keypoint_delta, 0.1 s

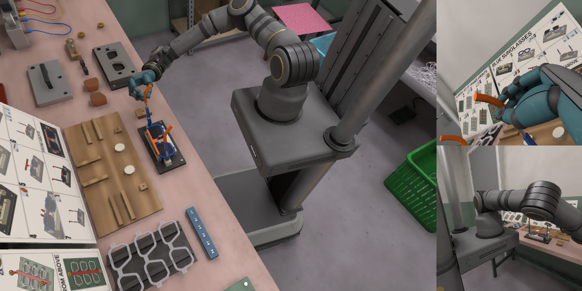R -160 612 587, 39 -2 -92, -91 -16 -38, 4, tips 13 32 104, 20 49 105, 5 48 105. Base. Camera 1580, 7 82 57, 100 -9 0

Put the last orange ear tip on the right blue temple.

R496501497503500502512501505t501511496i498493498m500495498 B500500500
